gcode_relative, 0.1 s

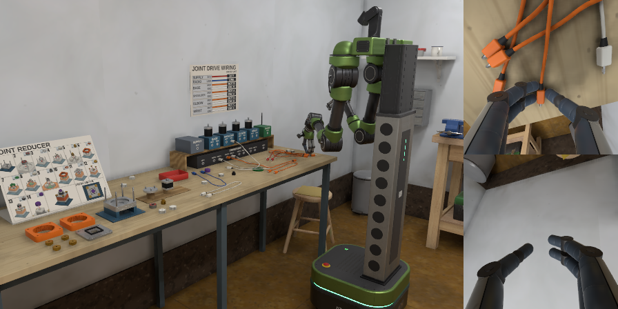R 491 -496 1092, 69 -41 -59, 34 91 -23, 23, tips 0 -20 145, 12 20 146, -12 20 146. L 461 -142 837, -2 -5 -100, 89 -45 1, 10, tips 0 15 146, 12 -11 146, -12 -13 147. Base. Camera -833 2149 1443, 63 -74 -24, -76 -65 0

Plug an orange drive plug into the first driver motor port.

T1 G91 G1 X0.0 Y0.0 Z0.0 A0.0 B0.0 C0.0 S23.4
T2 G91 G1 X0.0 Y0.0 Z0.0 A0.0 B0.0 C0.0 S8.8
T2 M100 (thumb) 0.0 -0.9 0.0
T2 M100 (index) 0.0 -5.2 -0.1
